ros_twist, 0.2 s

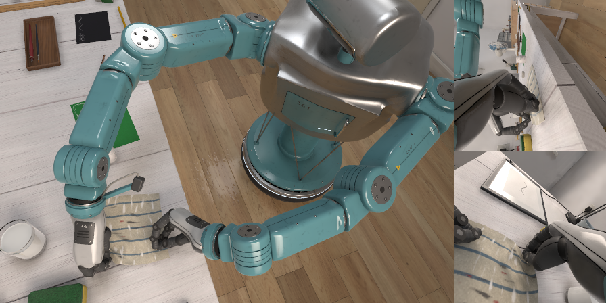R 802 -290 765, 0 0 -100, 94 34 0, 0, tips 15 49 120, 21 53 124, 4 54 123. L 730 -203 766, 52 -46 -72, 52 84 -16, 0, tips 14 -43 125, 21 -50 126, 4 -48 126. Camera 840 -50 1430, -49 -16 -86, -42 91 7

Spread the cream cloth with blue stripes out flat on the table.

right_twist: {linear: {x: 0.000, y: 0.000, z: 0.000}, angular: {x: 0.00, y: 0.00, z: 0.00}}
right_gripper: {position: 0.000}
right_thumb: {thumb_x: 0.000, thumb_y: 0.000, thumb_z: 0.000}
right_index: {index_x: 0.000, index_y: 0.000, index_z: 0.000}
right_middle: {middle_x: 0.000, middle_y: 0.000, middle_z: 0.000}
left_twist: {linear: {x: 0.000, y: 0.000, z: 0.000}, angular: {x: 0.00, y: 0.00, z: 0.00}}
left_gripper: {position: 0.000}
left_thumb: {thumb_x: 0.000, thumb_y: -0.007, thumb_z: -0.003}
left_index: {index_x: 0.000, index_y: 0.005, index_z: -0.002}
left_middle: {middle_x: 0.000, middle_y: 0.000, middle_z: 0.000}
